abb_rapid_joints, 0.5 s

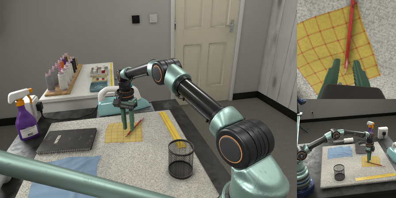R joints -20 68 43 70 54, 543 202 815, 0 0 -100, -55 -83 0, 23. Camera -256 231 1293, 90 -14 -40, -17 -99 -4
MoveAbsJ [-20.4,67.9,42.6,69.6,54.0], vmax, fine, tool0;
g_MoveTo 23.3;

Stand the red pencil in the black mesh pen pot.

MoveAbsJ [-20.3,68.9,42.1,69.0,53.8], vmax, fine, tool0;
